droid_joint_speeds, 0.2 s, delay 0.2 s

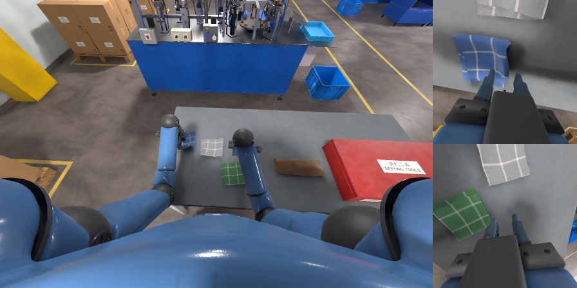R joints -19 5 120 -7 -108 -67, 480 -105 916, 32 -2 -95, 94 -12 32, 32. L joints -1 17 94 0 -106 -94, 552 208 856, 9 -1 -100, -99 9 -9, 43. Torso joints 671. Base. Head 0 58. Camera 99 0 1582, 53 0 -85, 0 -100 0

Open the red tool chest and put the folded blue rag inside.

[0.01, 0.00, -0.01, 0.00, 0.00, 0.00, 0.66, -0.01, -0.02, -0.16, 0.00, 0.18, 0.01, 0.50, 0.000, 0.000, 0.000, 0.00, 0.00, 0.00]
